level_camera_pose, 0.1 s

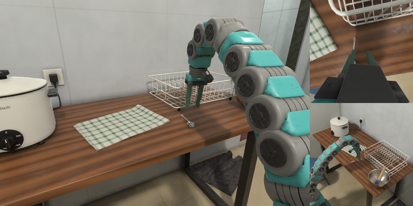R 159 273 722, -3 98 18, 98 0 19, 34. Camera 341, 0 34 94, 100 1 0
R540568431497598518598500519034

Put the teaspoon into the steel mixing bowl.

R535572429497599516599501511034
